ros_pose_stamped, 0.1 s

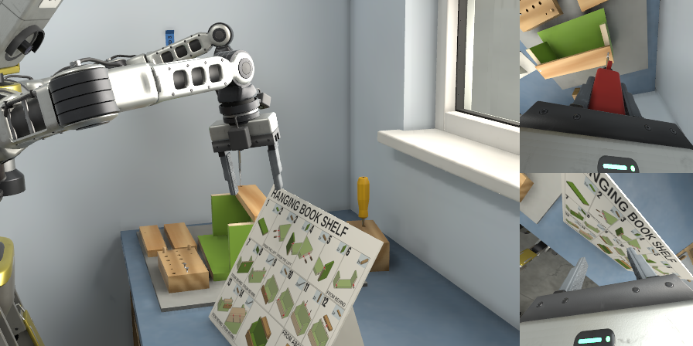R 482 -329 308, 17 0 -98, 85 -50 15, 72. L 602 281 344, 14 -9 -99, 54 84 0, 42. Base. Camera 150 -1550 613, 26 94 -22, 96 -27 -3
right_pose: {position: {x: 0.4821, y: -0.3293, z: 0.3079}, orientation: {x: 0.863, y: 0.497, z: 0.076, w: 0.043}}
right_gripper: {position: 0.0718}
left_pose: {position: {x: 0.6021, y: 0.2810, z: 0.3437}, orientation: {x: 0.280, y: 0.957, z: -0.022, w: 0.078}}
left_gripper: {position: 0.0418}
base: {forward: 0.0000, left: 0.0000, turn_left: 0.000}

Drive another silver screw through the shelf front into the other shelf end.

right_pose: {position: {x: 0.4819, y: -0.3294, z: 0.3080}, orientation: {x: 0.863, y: 0.497, z: 0.076, w: 0.043}}
left_pose: {position: {x: 0.6022, y: 0.2810, z: 0.3381}, orientation: {x: 0.280, y: 0.957, z: -0.022, w: 0.079}}
left_gripper: {position: 0.0320}
